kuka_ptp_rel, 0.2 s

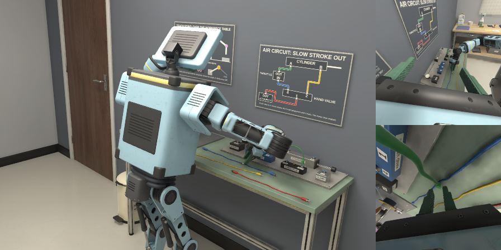R joints 58 64 -66 113 91 -58 74, 386 -229 41, 3 54 -84, -59 -67 -45, 22. L joints 80 55 -23 122 -70 66 -17, 390 159 499, 34 -88 -32, -93 -26 -26, 110. Torso joints 499. Base. Camera -1138 -1263 812, 68 66 -31, 70 -71 2

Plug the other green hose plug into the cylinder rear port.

R: PTP_REL {A1 -0.88, A2 -1.43, A3 -0.58, A4 -1.13, A5 -1.26, A6 0.80, A7 -0.24}
